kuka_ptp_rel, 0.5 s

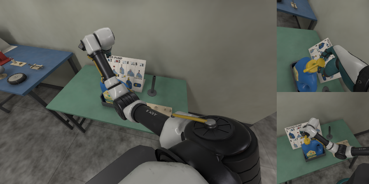R joints 52 -3 79 -9 -94 8, 644 -223 401, 1 0 -100, 99 -17 1, 26, tips 15 25 124, 24 67 125, 6 66 125, -10 43 56, -22 42 51. Torso joints 405. Base. Head -36 49. Camera 58 -48 804, 52 -39 -76, -59 -81 0

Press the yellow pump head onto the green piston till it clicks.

PTP_REL {A1 -0.62, A2 -0.04, A3 0.07, A4 -0.03, A5 0.54, A6 0.07}
GRIP(11.7)
